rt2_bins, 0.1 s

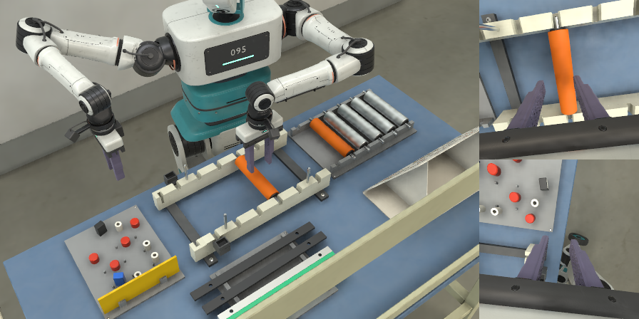R 250 -430 159, 0 0 -100, -99 -16 0, 39. L 363 -36 110, 0 0 -100, 16 -99 0, 52. Base. Camera 1284 -492 1248, -62 27 -74, 42 91 -2

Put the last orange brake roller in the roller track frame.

0 128 128 128 128 128 128 178 124 145 131 128 128 128 151 128 128 128
